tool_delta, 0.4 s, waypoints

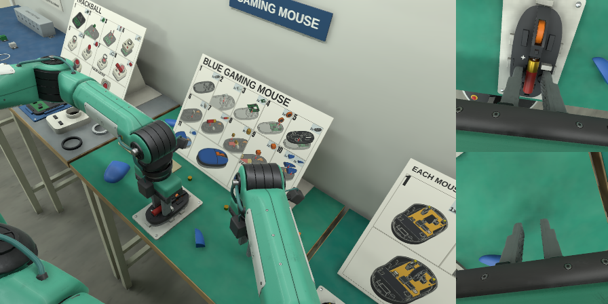R 88 634 393, 0 100 0, 50 0 -87, 23. L -118 639 496, 1 100 0, 75 -1 -66, 26. Camera 1478, 5 67 74, 100 -7 0

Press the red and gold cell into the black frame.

R500500500500500499500 L499499495500499501502
